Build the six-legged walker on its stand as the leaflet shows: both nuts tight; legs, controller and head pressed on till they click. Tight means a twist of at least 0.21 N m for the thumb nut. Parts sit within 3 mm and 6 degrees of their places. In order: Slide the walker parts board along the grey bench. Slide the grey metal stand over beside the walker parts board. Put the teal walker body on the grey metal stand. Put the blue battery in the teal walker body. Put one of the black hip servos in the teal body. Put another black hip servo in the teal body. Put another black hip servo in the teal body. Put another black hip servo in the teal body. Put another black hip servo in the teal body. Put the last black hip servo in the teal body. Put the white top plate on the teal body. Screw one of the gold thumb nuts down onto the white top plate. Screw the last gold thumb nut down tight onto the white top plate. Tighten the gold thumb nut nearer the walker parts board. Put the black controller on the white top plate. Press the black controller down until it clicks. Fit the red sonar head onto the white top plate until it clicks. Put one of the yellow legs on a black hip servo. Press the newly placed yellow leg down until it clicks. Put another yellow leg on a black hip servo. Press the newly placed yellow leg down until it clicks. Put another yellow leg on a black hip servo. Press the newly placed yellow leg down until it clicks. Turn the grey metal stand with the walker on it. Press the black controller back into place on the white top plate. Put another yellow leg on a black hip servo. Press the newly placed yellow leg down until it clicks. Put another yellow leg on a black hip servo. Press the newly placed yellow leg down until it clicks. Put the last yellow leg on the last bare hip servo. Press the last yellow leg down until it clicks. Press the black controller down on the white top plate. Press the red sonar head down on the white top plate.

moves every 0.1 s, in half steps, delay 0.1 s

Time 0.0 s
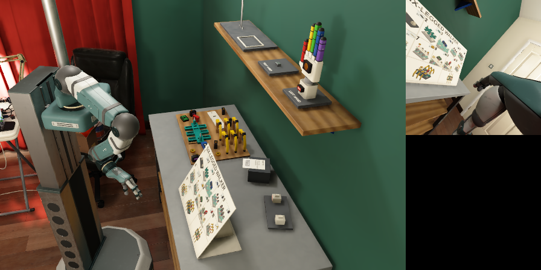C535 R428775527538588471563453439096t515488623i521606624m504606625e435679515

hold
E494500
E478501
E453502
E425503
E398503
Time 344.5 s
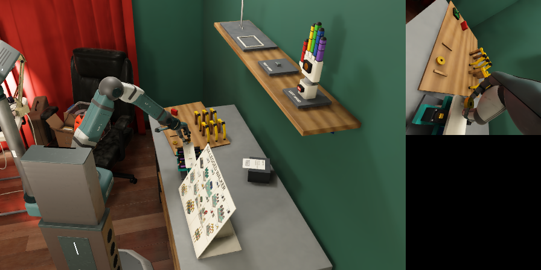C535 R484785639540591486534500594013t515527624i516566625m507545562e409673577

hold
R500502500
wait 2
R500502500501504504500
R502500500505510509500
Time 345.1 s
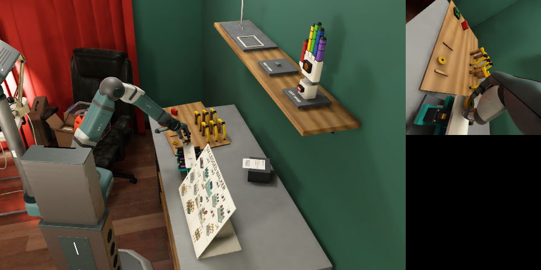C535 R484786639540591486534500594013t515527624i516566625m507545562e410674577

R504500499506516513500
R504500499507520518500
R504500499509524518500t503515496
R504500499511528518500
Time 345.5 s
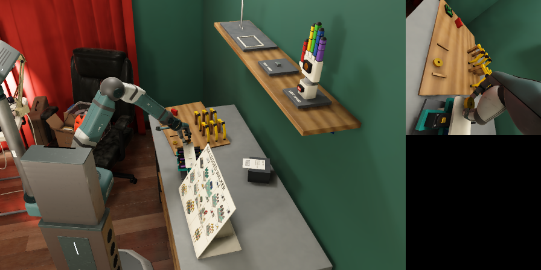C535 R484786639530594486544500590013t514527624i516566625m507545562e411674577

R504500499513530521500
R504500499513530519500
R505500497513528517500
R505500497513530517500
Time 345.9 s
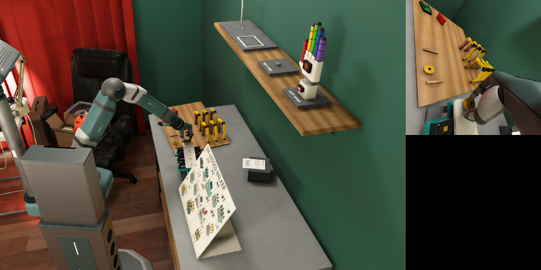C535 R484786639513599490562500579013t515527624i516566625m507545562e412674577

R505500497516530515500
R503500496516530513500
R503502496516530513500
R503502496516528513500
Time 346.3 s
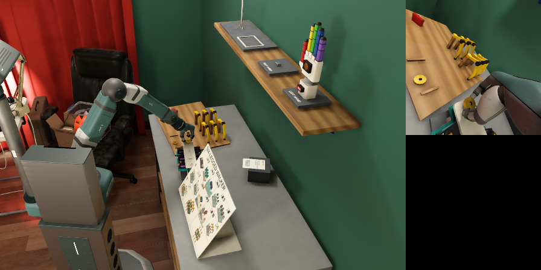C535 R484785639501600500578499563013t515527624i516566625m507545562e412675577

R501502496514526511500
R501502496515522509500
R501502496511516506500
R500500498508512503500
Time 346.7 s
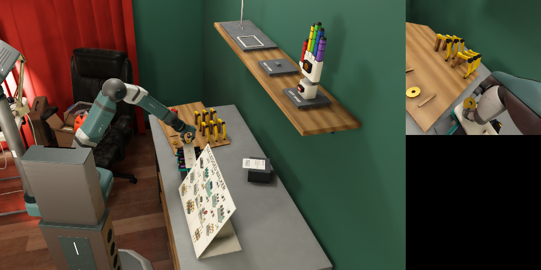C535 R484786639494599512588500547013t515527624i516566625m507545562e413674576

hold
hold
R500502500t503511497i501490497
Rt501504499i500496499
